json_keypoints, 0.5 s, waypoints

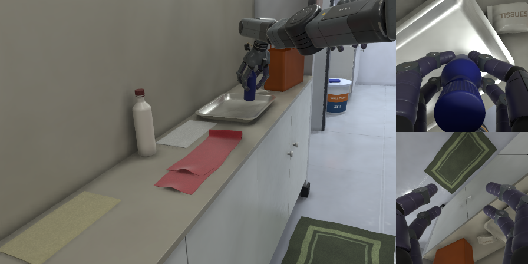R 644 -39 1124, 0 0 -100, 0 100 0, 79, tips 22 -49 176, 22 49 176, -22 49 176, -22 -49 176. L 932 224 954, 40 7 -92, 16 -99 0, 20, tips 23 18 174, 22 -21 174, -22 -27 176, -22 26 175. Camera -434 884 1320, 89 -27 -36, -31 -95 -7
{"right": {"points": [644.2, -38.8, 1243.6, 644.1, -88.6, 1123.7, 644.1, 10.7, 1123.6], "thumb": [22.1, -49.4, 175.9], "index": [22.1, 49.1, 175.8], "middle": [-22.1, 49.1, 175.8], "ring": [-22.1, -49.1, 175.8]}, "left": {"points": [884.7, 215.9, 1063.6, 935.3, 204.4, 953.6, 929.0, 243.5, 953.8], "thumb": [23.4, 18.2, 173.9], "index": [22.1, -20.6, 174.1], "middle": [-22.1, -26.7, 175.6], "ring": [-22.1, 25.8, 175.5]}}

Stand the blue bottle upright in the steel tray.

{"right": {"points": [644.0, -39.3, 1243.6, 643.9, -89.3, 1123.7, 644.0, 10.6, 1123.6], "thumb": [22.1, -49.7, 175.9], "index": [22.1, 49.6, 175.5], "middle": [-22.1, 49.6, 175.5], "ring": [-22.1, -49.6, 175.5]}, "left": {"points": [889.6, 216.3, 1057.3, 935.2, 211.6, 945.7, 931.2, 236.3, 945.8], "thumb": [21.5, 4.2, 168.4], "index": [22.1, 1.0, 165.5], "middle": [-22.1, 1.3, 164.6], "ring": [-22.1, -2.0, 164.6]}}
